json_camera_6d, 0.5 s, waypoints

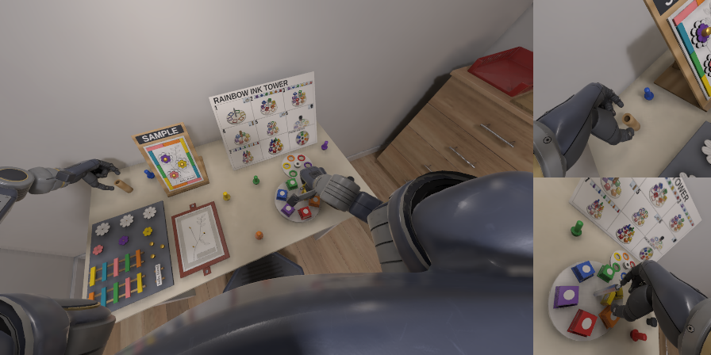R 144 40 640, 11 47 88, -26 -84 48, 27, tips 15 18 125, 15 76 125, 6 43 74, -10 41 66, -21 39 60. L -564 8 654, 21 45 87, 4 88 -47, 30, tips 15 -15 124, 15 -78 126, 6 -43 74, -10 -40 66, -21 -39 60. Base. Head -15 60. Camera 662, 0 -50 -87
{"right": {"position": [0.144, 0.040, 0.640], "rotation": [-0.959, 0.283, -0.031, -0.263, -0.838, 0.477], "gripper": 0.027, "thumb": [0.015, 0.018, 0.125], "index": [0.015, 0.076, 0.125], "middle": [0.006, 0.043, 0.074], "ring": [-0.010, 0.041, 0.066], "little": [-0.021, 0.039, 0.060]}, "left": {"position": [-0.564, 0.008, 0.654], "rotation": [0.978, -0.132, -0.164, 0.041, 0.884, -0.466], "gripper": 0.030, "thumb": [0.015, -0.015, 0.124], "index": [0.015, -0.078, 0.126], "middle": [0.006, -0.043, 0.074], "ring": [-0.010, -0.040, 0.066], "little": [-0.021, -0.039, 0.060]}, "base": [0.000, 0.000, 0.000], "head": [-0.268, 1.047]}

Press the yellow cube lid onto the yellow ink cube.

{"right": {"position": [0.146, 0.049, 0.653], "rotation": [-0.981, 0.192, 0.009, -0.163, -0.857, 0.489], "gripper": 0.027, "thumb": [0.015, 0.018, 0.125], "index": [0.015, 0.076, 0.125], "middle": [0.006, 0.044, 0.074], "ring": [-0.010, 0.041, 0.066], "little": [-0.021, 0.039, 0.060]}, "left": {"position": [-0.564, 0.008, 0.654], "rotation": [0.978, -0.132, -0.164, 0.041, 0.884, -0.466], "gripper": 0.030, "thumb": [0.015, -0.015, 0.124], "index": [0.015, -0.077, 0.126], "middle": [0.006, -0.044, 0.073], "ring": [-0.010, -0.040, 0.065], "little": [-0.021, -0.039, 0.060]}, "base": [0.000, 0.000, 0.000], "head": [-0.267, 1.046]}
